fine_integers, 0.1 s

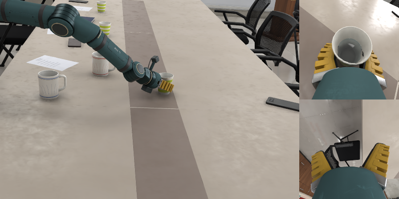R 551 112 353, 0 0 -100, 0 100 0, 87. L -7 941 40, -51 73 -46, 82 57 0, 52. Camera 1628 706 689, -91 10 -40, 8 99 7
55083,11184,35313,15,-31415,1,8701,-667,94150,3987,-9679,-18625,-5951,5194

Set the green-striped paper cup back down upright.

55083,11162,35319,15,-31415,-4,8699,-587,94149,4658,-9675,-18623,-5950,4769
